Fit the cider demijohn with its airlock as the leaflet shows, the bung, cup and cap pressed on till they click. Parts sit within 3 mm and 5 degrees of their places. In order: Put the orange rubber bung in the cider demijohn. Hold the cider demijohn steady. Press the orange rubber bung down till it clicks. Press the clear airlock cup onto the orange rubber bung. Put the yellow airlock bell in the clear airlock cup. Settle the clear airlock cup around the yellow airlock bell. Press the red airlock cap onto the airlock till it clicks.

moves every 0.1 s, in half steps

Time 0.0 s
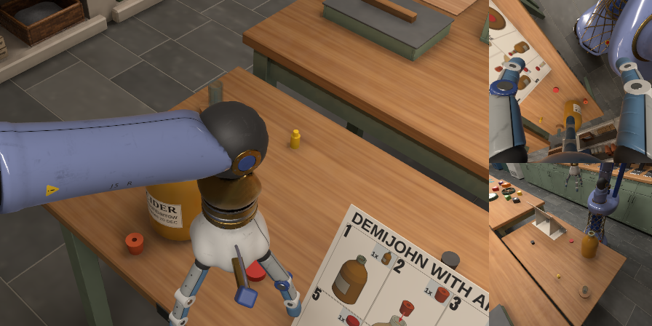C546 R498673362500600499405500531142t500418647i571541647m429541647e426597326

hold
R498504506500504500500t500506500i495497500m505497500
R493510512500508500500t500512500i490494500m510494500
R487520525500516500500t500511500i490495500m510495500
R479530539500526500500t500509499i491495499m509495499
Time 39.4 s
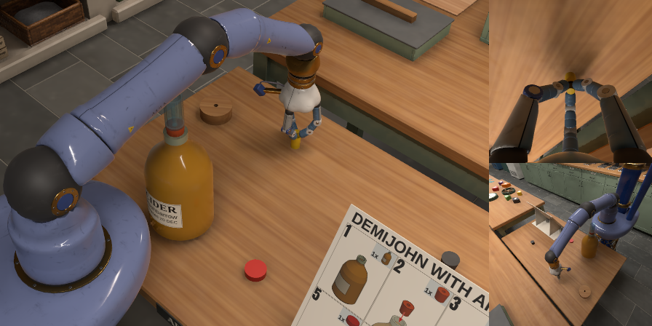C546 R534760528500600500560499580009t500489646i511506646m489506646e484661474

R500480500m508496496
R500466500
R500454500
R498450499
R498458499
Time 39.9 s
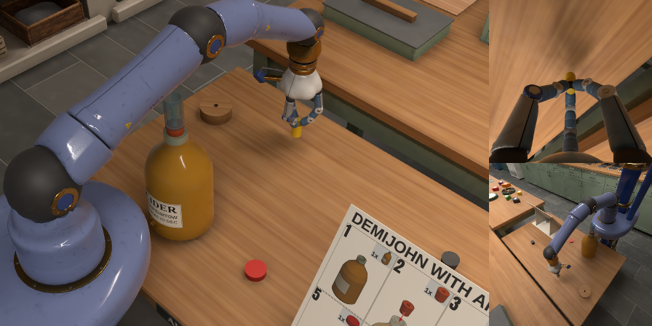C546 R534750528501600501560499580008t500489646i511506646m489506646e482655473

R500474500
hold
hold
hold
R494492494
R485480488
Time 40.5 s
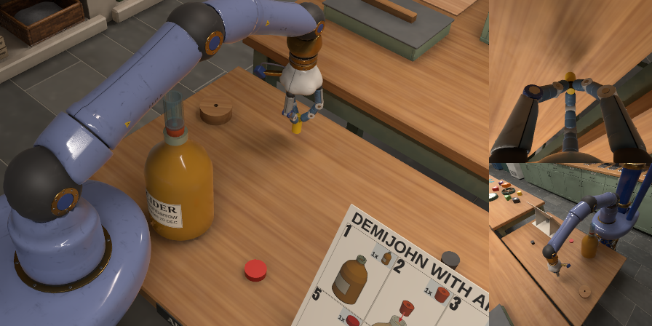C546 R534747528500600500560499580008t500489646i511506646m489506646e482653472

R472460477
R461446467
R452430457
R445420452
R442416449
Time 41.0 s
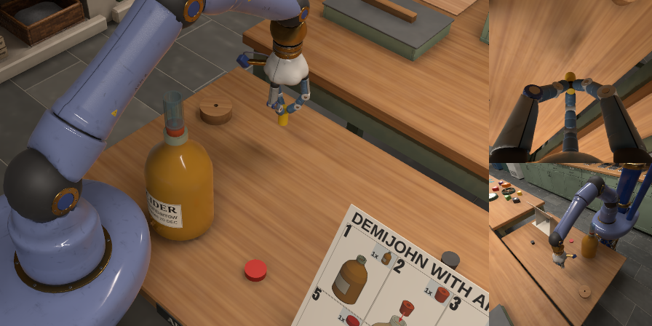C546 R524732519501600501560498580008t500489646i511506646m489507646e473631465

R442416449
R444416450
R444416450
R444416450
R443414452
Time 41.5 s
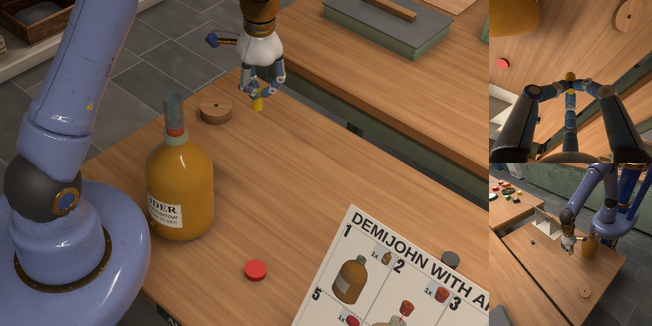C546 R509710505501600501560498580008t500489646i511506646m489507646e459611450

R445412452
R445412452
R445414452
R443416452
R442416449
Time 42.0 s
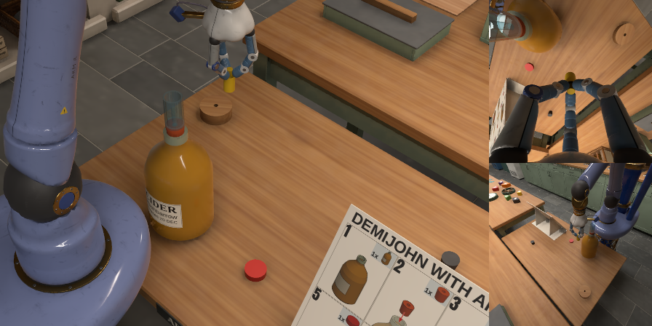C546 R494687493501600501560498580008t500489646i511506646m489507646e443600432

R441420447
R435426445
R431434443
R435446445
R444458450
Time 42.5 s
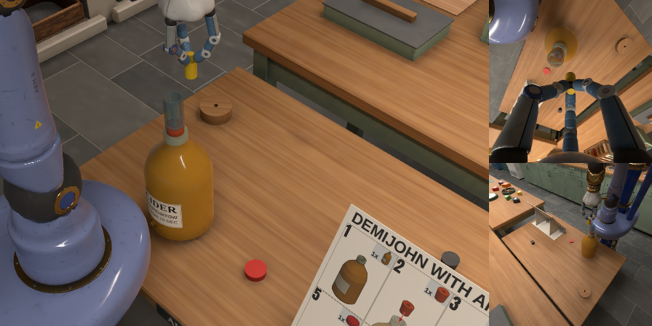C546 R478669478502600501560498580008t500489646i511506646m489507646e427597413

R458472463
R472484477
R486494491
hold
hold
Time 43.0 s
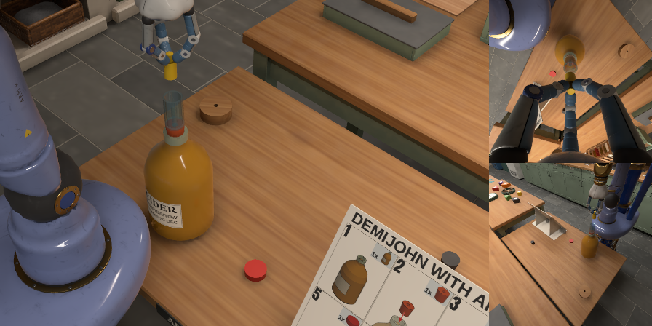C546 R471665473501600501560499580008t500489646i511506646m489507646e422597406

hold
R500514500
R500528500501500498500
R499536502503500497500
R500536500
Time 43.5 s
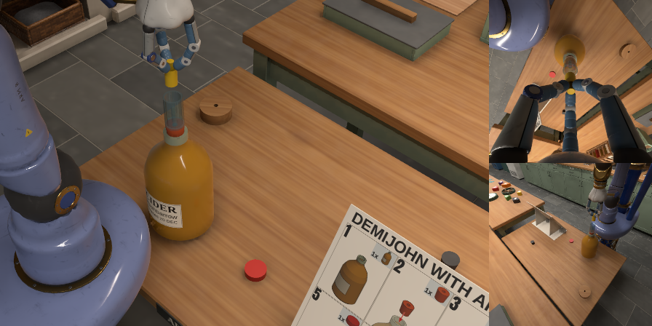C546 R471670473502600501560498580008t500489646i511506646m489507646e422597406

R500532500
R500524500
R500520500
R499524497
R500534500
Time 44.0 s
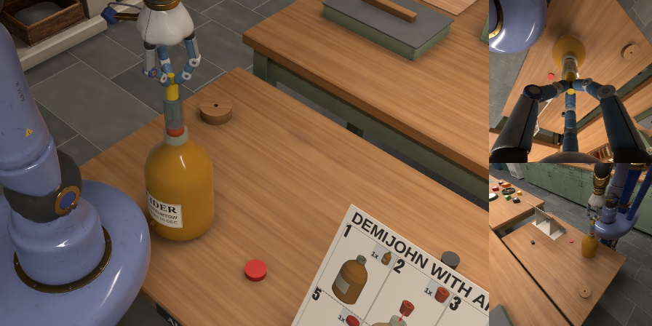C546 R471677473502600502560497580008t500489646i511506646m489507646e423597407

R500540500
R500532500
R500520500
R500512500
hold
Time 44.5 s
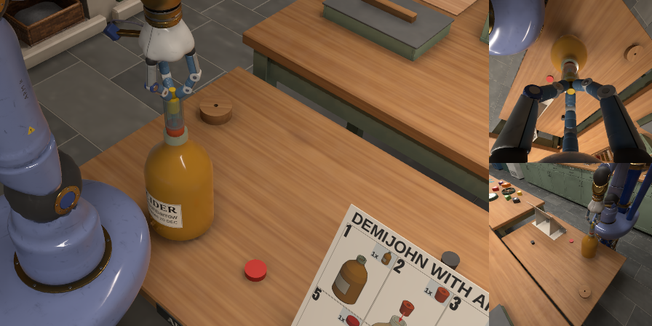C546 R471685473502600502560497580008t500489646i511506646m489507646e424597409

R500502500
hold
hold
R501500498
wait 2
Rt500503499i493497497m507497497
Rt500501500i498499499m502499499
Rt500499500i501500500m499500500
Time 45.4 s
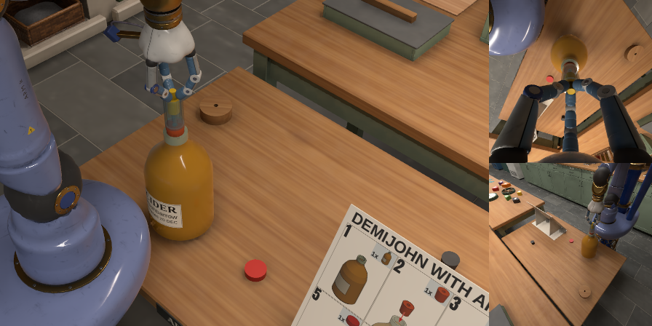C546 R471685473502600502560497580009t500489646i511506646m488507646e424597408

Rt500498500i501500500m499500500
Rt500497500i502501500m498501500
Rt500497500i503501500m498501500
Rt500496500i503502500m497502500
Rt500496501i503502500
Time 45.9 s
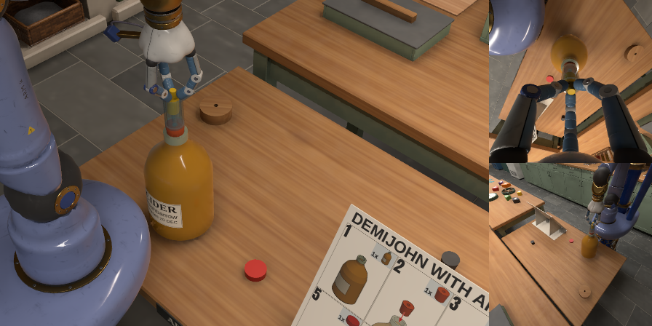C546 R471685472502600502560497580013t500487645i513507646m487508646e424597408

Rt500496501i503502500m497502500
Ri503501501m497501501
Rt500497501
Ri500500501m499500500
hold
R498500499t500498501m500499500
R498492499m501499500
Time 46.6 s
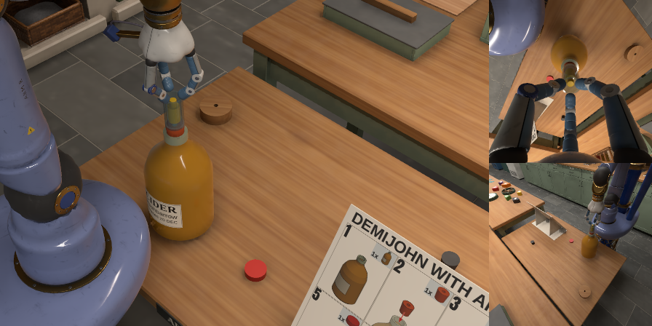C546 R471685472502600502560497580019t500483646i515509646m484509646e424597408

R501482498t500496500i504502500m498501500
R509470499t500491500i509505500m493505500
R519466500t500486500i513507500m488508500
R539480497t500483500i515509500m485509500
R562500495i511507500m488507501
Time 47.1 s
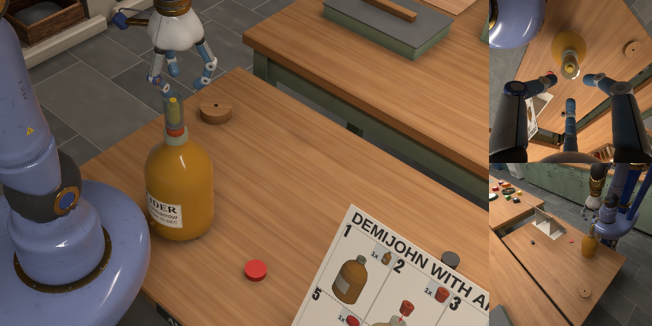C546 R477679472502600502560497580051t500465646i529517647m471517646e424597409

R577524487t500493500i507504500
R578544477
R568562465
R552574455
R535582449498500499500
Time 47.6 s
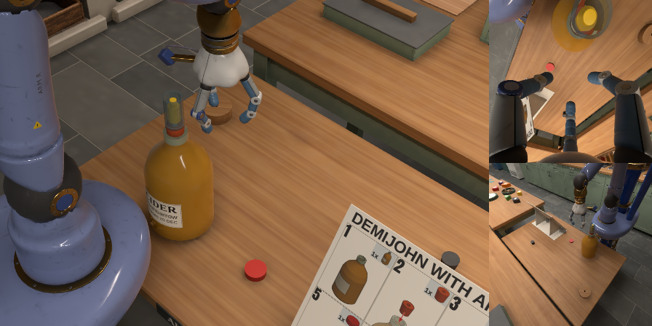C546 R494693464501600502560498580061t500461646i534519647m467520647e433597417

R527586450
R522590451
R521592454
R522592457
R525592460
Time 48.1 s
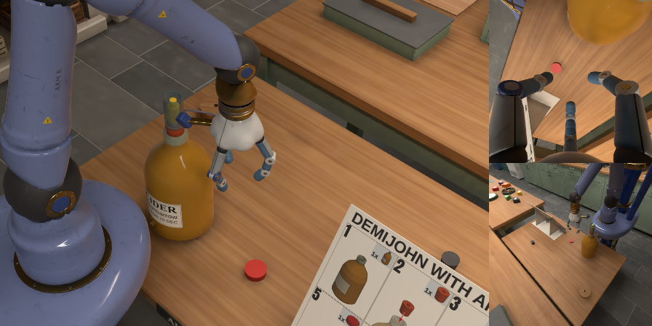C546 R500718452500600501560499580061t500461646i534519647m467520647e444599424

R525592460
R526594463
R526594465498500499500
R526590465
R524580468
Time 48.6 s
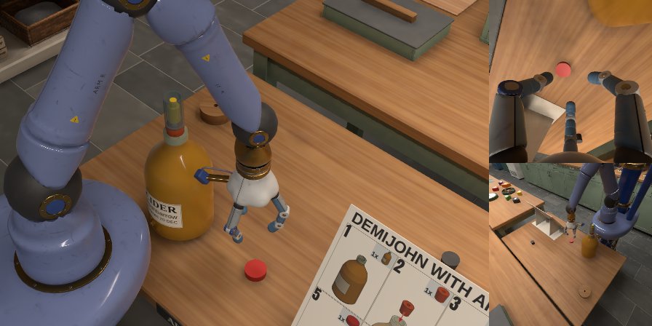C546 R507742442500600500560500580061t500461646i534519647m467520647e465607433

R520568475
R512548483
R508528490
R504512495
hold
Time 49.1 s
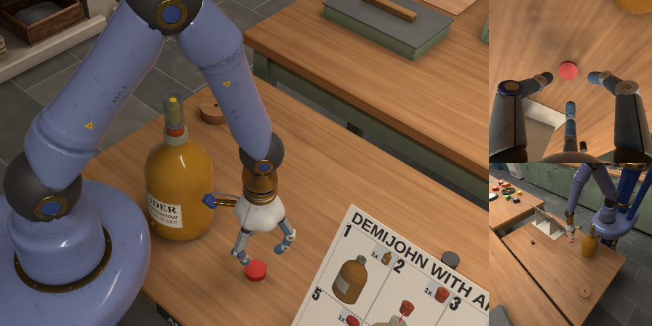C546 R510751439500600500560499580061t500461646i534519647m467520647e476614433

hold
hold
R499518496
R500536494
R502552494
R501558496
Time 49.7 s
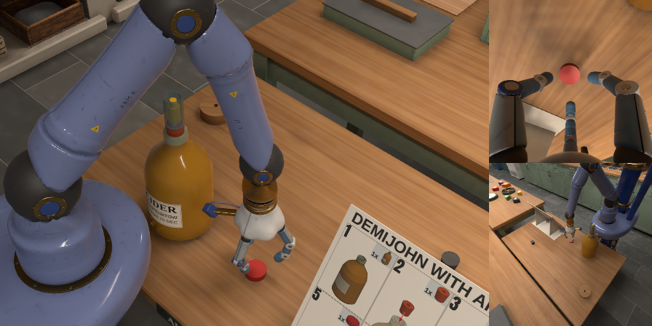C546 R510758438500600500560500580061t500461646i534519647m467520647e481618433

R499552496
R501538498
R500524500
R500516500
R500508500
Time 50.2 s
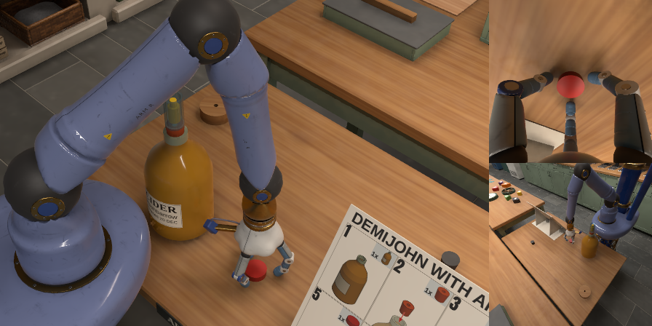C546 R510768437500600500560499580061t500461646i534519647m467520647e489626434

hold
hold
R497500501t500501500i498499500m502499500
R496502501t500507499i491495498m510494498
R496502501t500517495i479488492m522487492
Rt500527490i467481484m533481483
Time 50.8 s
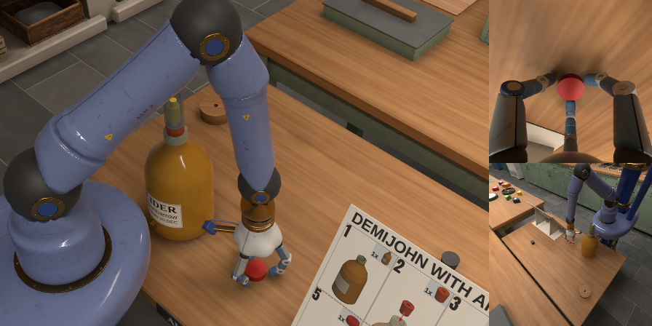C546 R510768437501600500560499580042t500469645i525514644m476514644e489626434

Rt500528487i468481480m532481479
R500496500t500527488i471482482m529483482
R500490500m528484483
R500480500i472482483m527484483
R498466499
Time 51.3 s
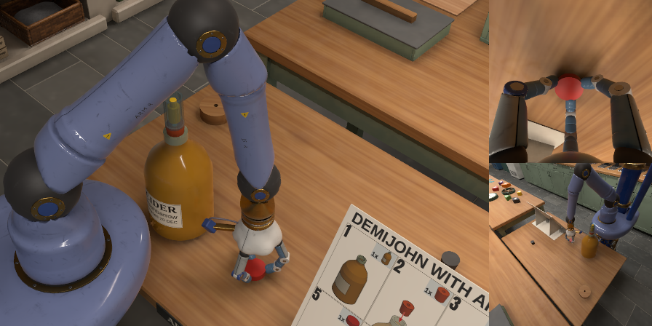C546 R510766437501600500560499580036t500471644i522513643m480512643e487624433

R498454499
R498452499
R500458500
R500474500i472481482
hold
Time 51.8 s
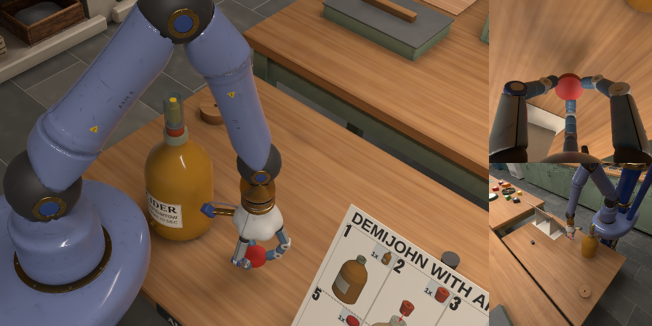C546 R509755437501600501560499580036t500471644i522514644m480512643e479616432

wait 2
Ri472480481m527483483
R500498500
R497490503
R493478508
R486458516
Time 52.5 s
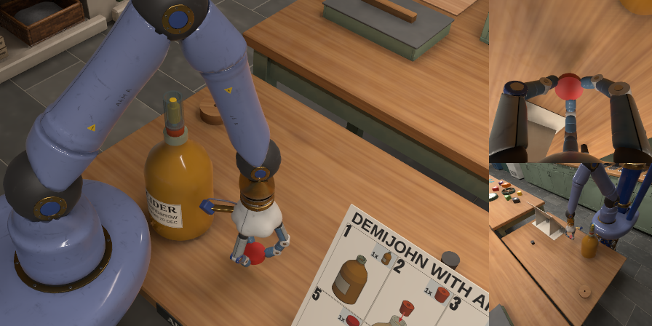C546 R509753438501600500560499580036t500471644i522513644m480512643e477615433

R477436522
R473418528
R471406532
R471400532
R472398530i472479481m526482483
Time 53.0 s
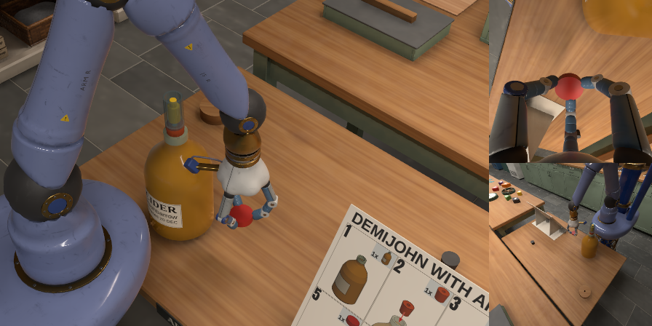C546 R502731445501600501560499580036t500471645i522513644m480512643e455603430

R473398528
R475398529
R477398528
R477398528
R472398530
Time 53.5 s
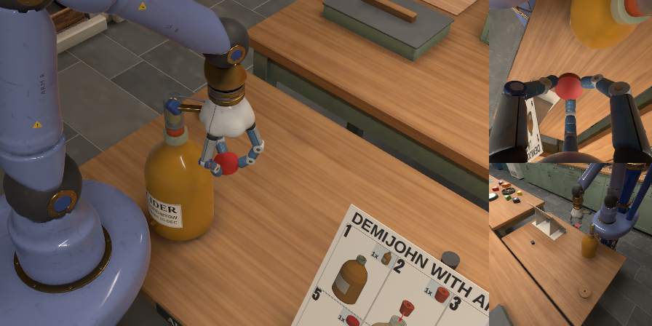C546 R495704453502600500560499580036t500470645i522513644m480511643e435597418

R469400533
R464404536
R458410540t500528487i473479481m525483484
R447418547
R437428550
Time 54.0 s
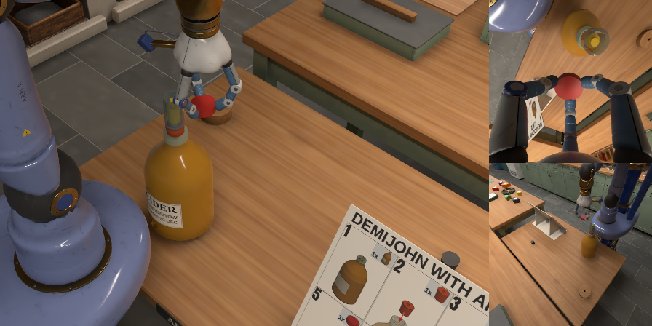C546 R485680463502600500560499580036t500470645i522513644m480511643e425597409

R437444550
R444458543
R459474532
R474484520
R488494510
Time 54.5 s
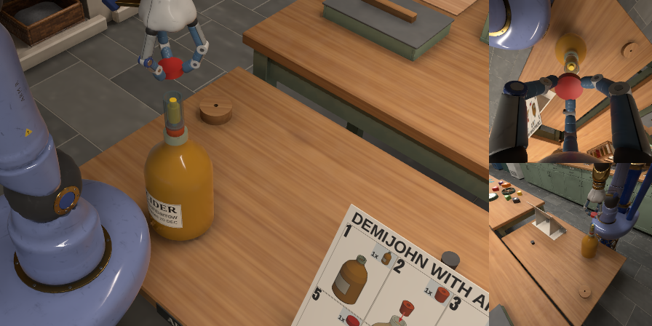C546 R472670472501600500560499580036t500470645i522513644m480511643e422597407

R497498503
R500500500501500503500
Ri473478481m524483485
hold
R500502500
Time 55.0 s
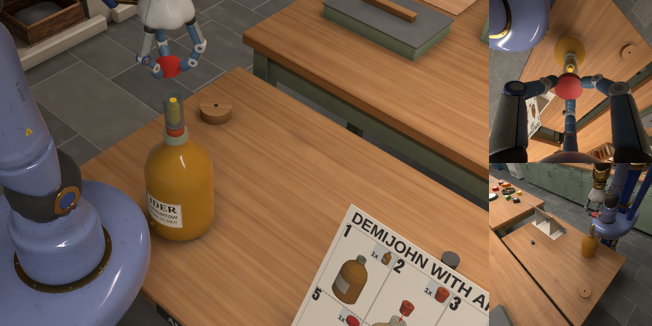C546 R472670473500600501560499580036t500470645i522513644m480511644e423597407

R499516502498500493500
R501534504497500486500
R498548506497500484500
R499552504500500489500
R499544502500500494500
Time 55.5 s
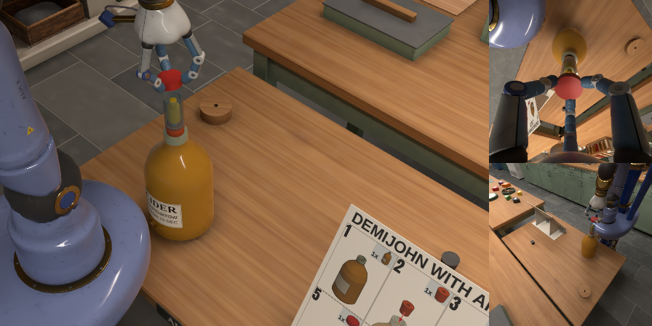C546 R472679473509600499560495580036t500470645i522513644m480511644e422597407

R500532500t500529485m523484485
R500522500
R500514500
R500510500
R501506498
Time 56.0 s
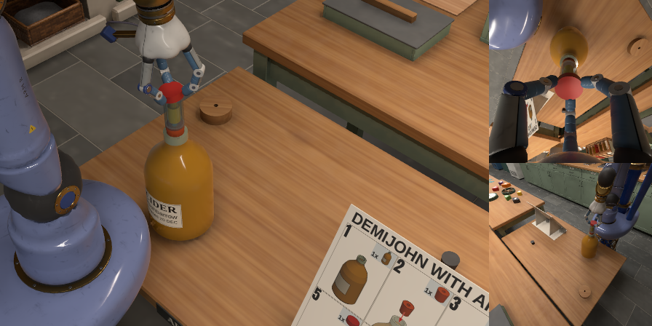C546 R472685474510599499560495580036t500470645i522513644m480511644e423597409

R503504499
R504502499t500528486i473477480m523484486
hold
R506502500501500504500
R506502500501500509500
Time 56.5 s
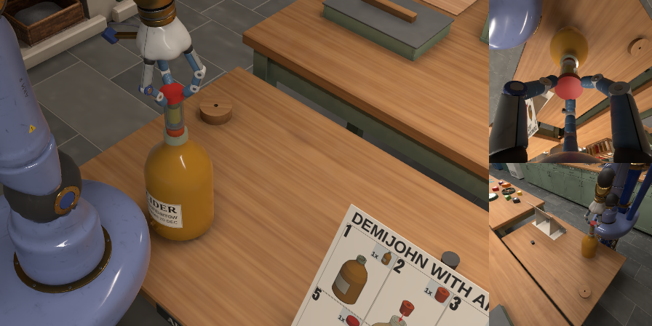C546 R472685473509600499560495580036t500470645i522513644m480511644e424597409

R506504500500500511500
R502506501500500511500
R500504500500500511500
R500502500
hold
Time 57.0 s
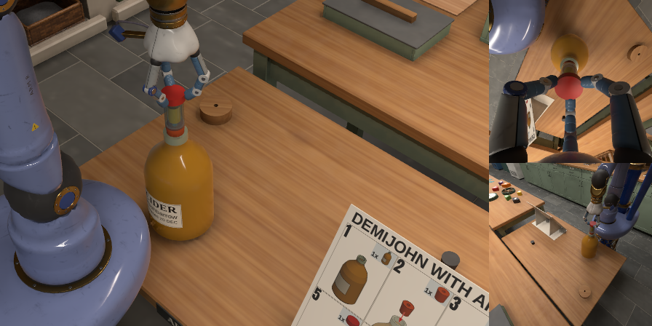C546 R473686473501600499560500580036t500470645i523512644m480511644e426597412

Rt500528487m522484487
hold
hold
R500502500
R500506500
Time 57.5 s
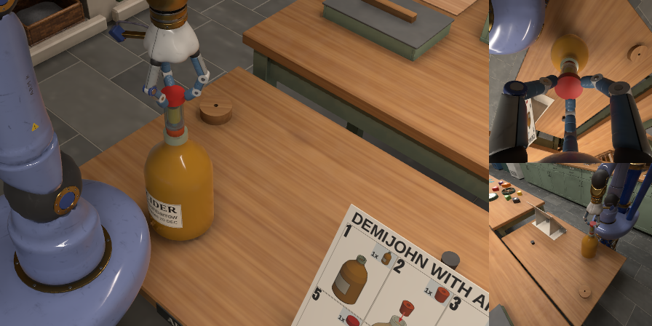C546 R472687473501600499560500580036t500470645i522512644m480511644e426597412

R500510500t500529486i473477480
R500512500
R500512500
R502516501
hold
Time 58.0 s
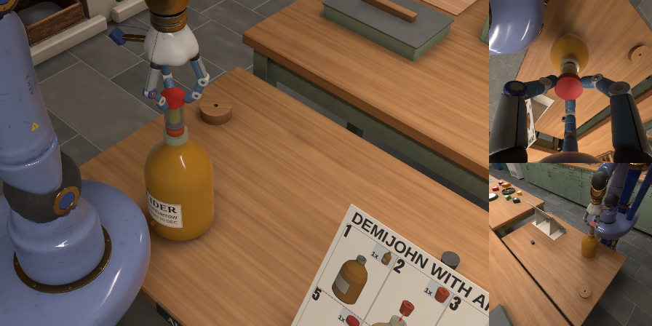C546 R472688473500600499560500580036t500470645i522512643m480511644e427596412

R501514503t500527488i470483482m528484481
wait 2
R502508501
R502502501t500521491i477486487m521487487
Rt500507498i492495497m508495497
Rt500499500i500500501m500500501
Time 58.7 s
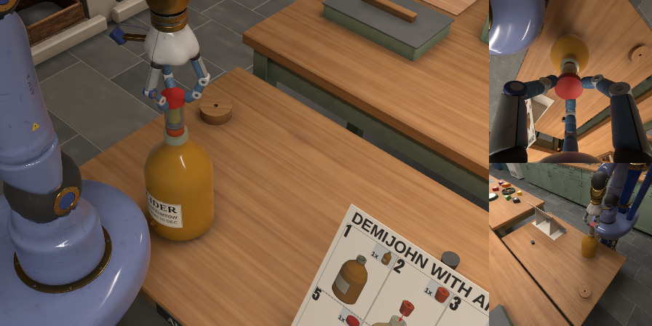C546 R472688473500600499560501580036t500470645i522514644m481511644e427597412

R500502500t500499500i501500500m499500500
Rt500499500i501501500m499501500
Rt500499500i501501500m499501500
Rt500497500i502501500m498502500
Ri502501500
hold
R500500500t500499501i504502501m493503501
